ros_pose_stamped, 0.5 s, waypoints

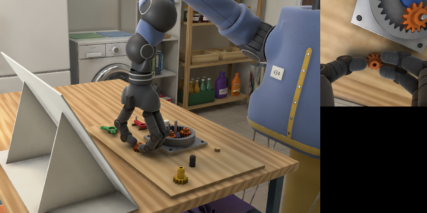R 751 40 18, 0 0 -100, -38 93 0, 22, tips 0 -23 159, 15 21 161, -15 21 160. Camera 1212 891 450, -50 -81 -31, -86 51 3
pose: {position: {x: 0.7506, y: 0.0397, z: 0.0182}, orientation: {x: -0.192, y: 0.981, z: 0.001, w: 0.001}}
gripper: {position: 0.0216}
thumb: {thumb_x: 0.0000, thumb_y: -0.0229, thumb_z: 0.1590}
index: {index_x: 0.0152, index_y: 0.0212, index_z: 0.1606}
middle: {middle_x: -0.0152, middle_y: 0.0212, middle_z: 0.1602}

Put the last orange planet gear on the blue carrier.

pose: {position: {x: 0.7505, y: 0.0391, z: 0.0457}, orientation: {x: -0.232, y: 0.973, z: 0.001, w: 0.001}}
gripper: {position: 0.0064}
thumb: {thumb_x: 0.0000, thumb_y: -0.0189, thumb_z: 0.1567}
index: {index_x: 0.0152, index_y: 0.0188, index_z: 0.1591}
middle: {middle_x: -0.0152, middle_y: 0.0182, middle_z: 0.1589}
